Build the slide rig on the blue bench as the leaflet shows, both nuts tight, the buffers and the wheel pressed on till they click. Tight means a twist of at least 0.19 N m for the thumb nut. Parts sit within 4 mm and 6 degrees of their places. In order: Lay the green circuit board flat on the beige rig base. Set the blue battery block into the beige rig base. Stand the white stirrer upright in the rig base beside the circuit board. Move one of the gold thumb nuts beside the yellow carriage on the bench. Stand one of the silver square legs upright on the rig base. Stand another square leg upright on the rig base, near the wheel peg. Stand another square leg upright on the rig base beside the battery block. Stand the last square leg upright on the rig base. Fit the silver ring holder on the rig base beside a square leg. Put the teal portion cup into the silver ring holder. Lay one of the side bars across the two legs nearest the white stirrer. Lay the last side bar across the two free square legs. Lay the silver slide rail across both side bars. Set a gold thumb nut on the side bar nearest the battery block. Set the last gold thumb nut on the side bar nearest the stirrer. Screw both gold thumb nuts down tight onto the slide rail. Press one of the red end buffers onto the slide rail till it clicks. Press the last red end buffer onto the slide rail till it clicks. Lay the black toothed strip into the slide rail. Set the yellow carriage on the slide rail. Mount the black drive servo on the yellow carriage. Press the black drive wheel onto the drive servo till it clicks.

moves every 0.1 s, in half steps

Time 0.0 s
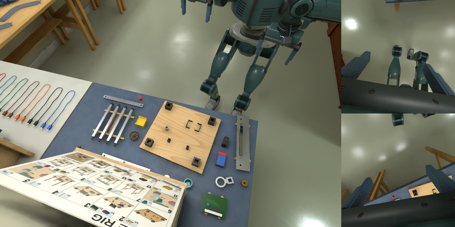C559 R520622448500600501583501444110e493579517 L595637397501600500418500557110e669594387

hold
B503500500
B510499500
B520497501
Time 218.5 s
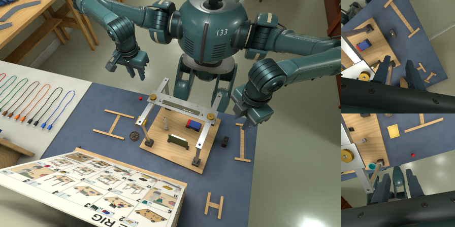C559 R458637375501600509406498535033e414587429 L551634320500600500542500409033e618591348

R457592562512484499500e462558544 L586516462
R468608544512482499500e471556525 L572512468
R476616533512482497500e477552513 L555510477
R480616529510482497500e482548507 L541508484500500500500
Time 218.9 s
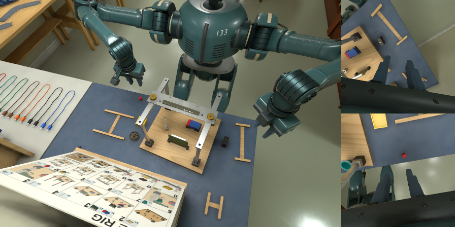C559 R452659384501598518403497522033e407598436 L565637314500600500541500409033e628596351

R483616527510484497500e484546503 L520504491
R485614527510484495500e488544497 L506500496
R485604523508486494500
R487588519506488496500
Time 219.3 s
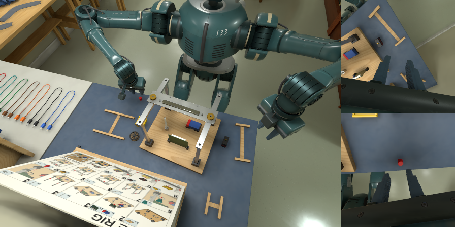C559 R448682390502597525401500511033e404608436 L567637313500600500541500409033e630597352

R493564516504492498500e492540500
R497544512
R500524506
hold
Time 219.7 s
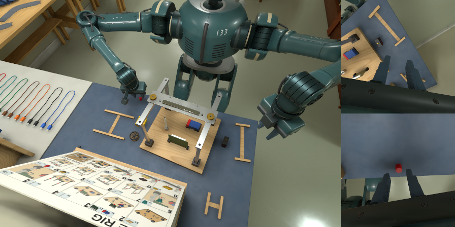C559 R448690392502597526400500508033e403614435 L567637313500600500541500409033e630597352

hold
hold
R500510504500498500500
R500522508
R499532510
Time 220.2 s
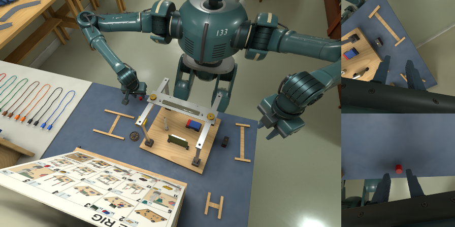C559 R448692393502597526400500508033e403614435 L567637313500600500541500409033e630597352

R499534510
R500530508e498520502
R500522506e498522504
hold
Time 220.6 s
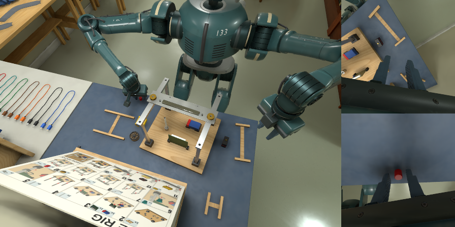C559 R448698394502597526400500508033e403618436 L567637313500600500541500409033e630597352

hold
R500500500
R500500500500500500467
hold
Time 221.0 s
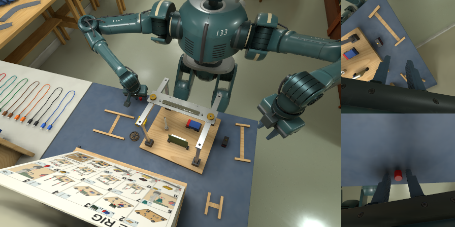C559 R448699395502597526400500508028e403619436 L567637313500600500541500409033e630597352

hold
hold
hold
hold
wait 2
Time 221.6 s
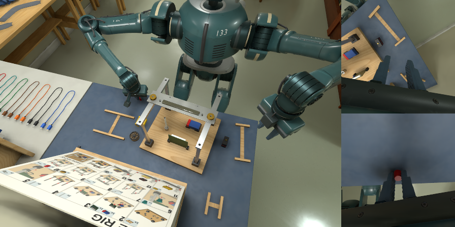C559 R448698395502597526400500508015e403619436 L567637313500600500541500409033e630597352

R502478500
R504452498500506500500
R513426489498520502500
R523410477496532504500
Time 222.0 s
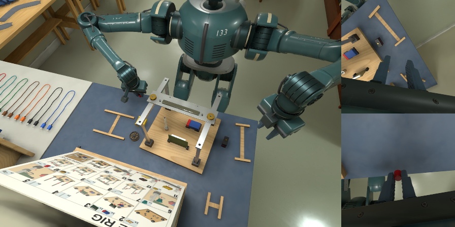C559 R449687393503597524401499517015e403616438 L567637313500600500541500409033e630597352

R532402470494540506500
R536400468494546506500e509454484
R538398468496548504500e513448479
R538400468496548502500
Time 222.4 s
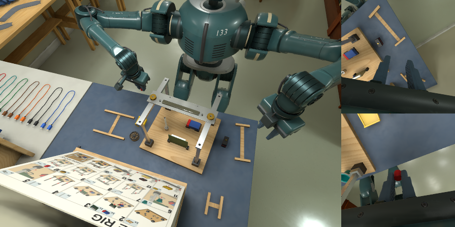C559 R457666386507598518412497548015e405607435 L567637313500600500541500409033e630597352

R538400466496548502500
R538398464496550502500
R542402462496548500500
R546408458496548500500e529442471
